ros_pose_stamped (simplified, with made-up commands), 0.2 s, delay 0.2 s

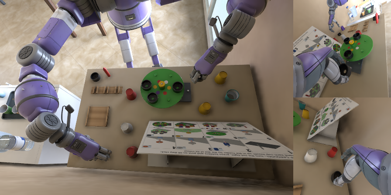R 682 -236 102, 0 1 -100, 72 70 0, 73, tips 15 3 125, 24 91 125, 6 91 125, -10 40 66. L 488 225 123, 0 0 -100, -51 86 0, 40, tips 15 -18 124, 24 -73 125, 7 -74 125, -10 -43 56. Camera 782 16 721, -39 -4 -92, 20 97 -13
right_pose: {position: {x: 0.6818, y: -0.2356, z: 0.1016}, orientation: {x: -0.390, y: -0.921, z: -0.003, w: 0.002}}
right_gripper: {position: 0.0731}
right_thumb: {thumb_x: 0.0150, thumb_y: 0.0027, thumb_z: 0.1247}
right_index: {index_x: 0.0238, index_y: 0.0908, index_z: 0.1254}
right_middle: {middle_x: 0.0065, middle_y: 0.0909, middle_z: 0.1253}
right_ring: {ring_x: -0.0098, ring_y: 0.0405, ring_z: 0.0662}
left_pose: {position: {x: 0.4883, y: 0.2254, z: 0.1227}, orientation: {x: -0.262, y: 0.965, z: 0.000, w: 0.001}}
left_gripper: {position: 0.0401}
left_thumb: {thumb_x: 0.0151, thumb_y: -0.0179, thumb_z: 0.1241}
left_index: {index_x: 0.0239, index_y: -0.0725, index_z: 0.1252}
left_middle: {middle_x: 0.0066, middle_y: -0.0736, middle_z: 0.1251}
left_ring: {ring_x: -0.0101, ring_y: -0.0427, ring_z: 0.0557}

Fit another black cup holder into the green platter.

right_pose: {position: {x: 0.7023, y: -0.2558, z: 0.0789}, orientation: {x: -0.420, y: -0.908, z: 0.001, w: -0.001}}
right_gripper: {position: 0.0728}
right_thumb: {thumb_x: 0.0151, thumb_y: 0.0027, thumb_z: 0.1247}
right_index: {index_x: 0.0238, index_y: 0.0910, index_z: 0.1254}
right_middle: {middle_x: 0.0065, middle_y: 0.0911, middle_z: 0.1253}
right_ring: {ring_x: -0.0103, ring_y: 0.0399, ring_z: 0.0655}
left_pose: {position: {x: 0.4464, y: 0.1438, z: 0.1213}, orientation: {x: -0.049, y: 0.999, z: -0.001, w: -0.003}}
left_gripper: {position: 0.0254}
left_thumb: {thumb_x: 0.0162, thumb_y: -0.0364, thumb_z: 0.1206}
left_index: {index_x: 0.0227, index_y: -0.0627, index_z: 0.1232}
left_middle: {middle_x: 0.0063, middle_y: -0.0647, middle_z: 0.1228}
left_ring: {ring_x: -0.0101, ring_y: -0.0428, ring_z: 0.0556}
